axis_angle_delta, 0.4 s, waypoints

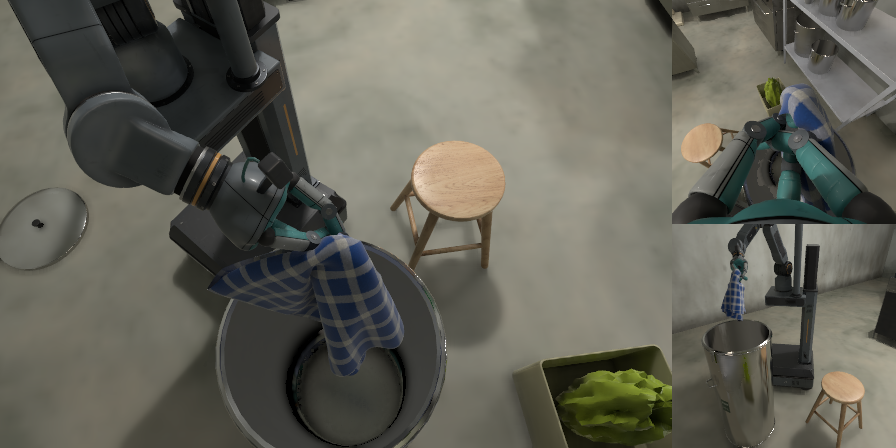R 199 640 1171, -29 82 -50, 90 5 -43, 29, tips 0 9 141, -28 -16 123, 26 -2 130. Camera 328 764 1598, -31 -32 -90, -62 79 -7

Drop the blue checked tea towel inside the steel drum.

position: 0.3 0.2 -1.9; rotation: -0.94 -0.34 -0.03 13.1; gripper: 3.7; thumb: 0.0 1.4 -1.2; index: 0.4 0.2 0.4; middle: 0.1 -1.4 -0.7
